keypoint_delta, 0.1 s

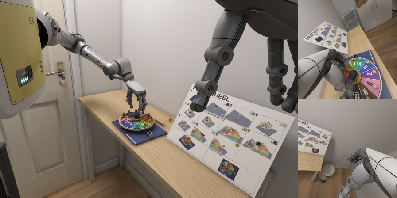R 123 80 214, 0 100 0, 99 0 16, 104, tips 9 -10 133, 25 112 135, 7 113 135, -11 113 131. L -49 406 871, 0 100 0, -83 0 55, 40, tips 14 -23 134, 26 -79 136, 7 -79 136, -11 -44 71. Base. Camera 519, 2 38 93, 100 -5 0

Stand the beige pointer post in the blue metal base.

R500500500 L500500500496500503504500498t499504501i499495501m500505497r500500499 B500500500
